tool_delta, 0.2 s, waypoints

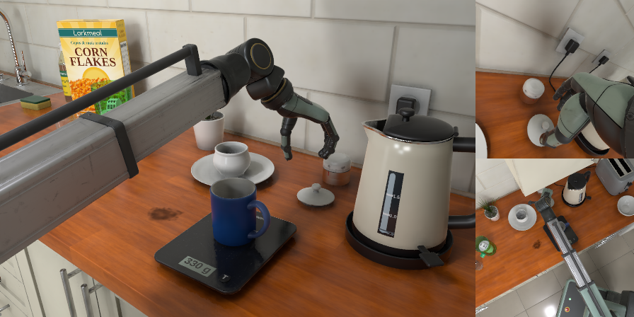R 137 342 796, 8 100 6, 98 -9 17, 60, tips 15 6 124, 21 89 125, 4 72 125, -12 73 122. Camera 450, -1 41 91, 100 2 0

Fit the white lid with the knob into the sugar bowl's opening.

R485513520499495503485t500512500i500489500m500500500r500499500
